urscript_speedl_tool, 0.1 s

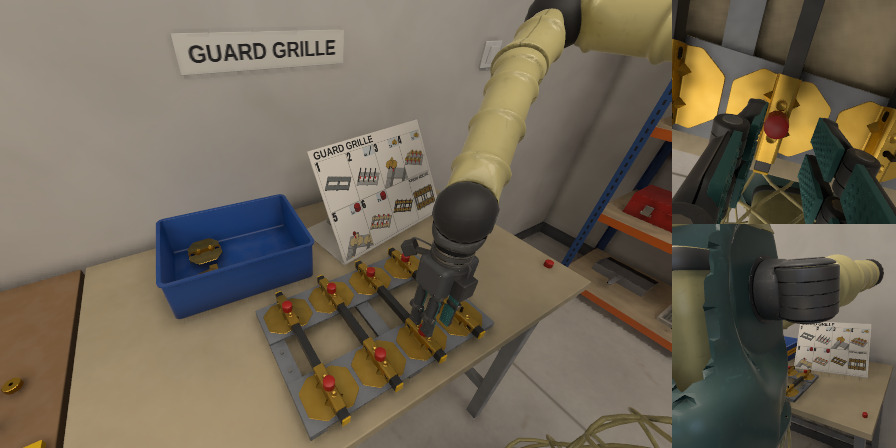R 185 469 364, -1 100 0, 87 1 50, 36. Base. Camera 555, 1 58 81, 100 -1 0

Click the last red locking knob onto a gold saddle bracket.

speedl(in_tool([0.003, 0.168, -0.064, 0.00, 0.00, 0.00]), a=5)
rq_move(169)
set_base([0.000, 0.000, 0.00])
